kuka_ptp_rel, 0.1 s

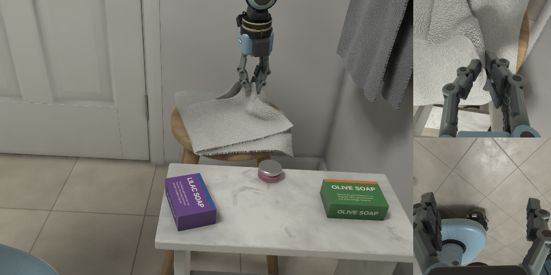R joints 52 0 41 0 -88 0, 627 -242 627, -1 0 -100, 0 -100 0, 104. L joints -24 61 45 89 -47 -82, 99 771 528, -3 7 -100, 51 86 4, 4. Torso joints 319. Camera 645 97 955, -60 58 -56, 68 73 4

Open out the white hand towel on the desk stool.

R: PTP_REL {A1 -0.03, A2 -0.06, A3 0.51, A4 -0.05, A5 -0.39, A6 0.04}
L: PTP_REL {A1 -0.11, A2 0.11, A3 0.11, A4 0.18, A5 0.05, A6 0.03}
L: GRIP(0.0)
SET_torso({t1 -1.7})
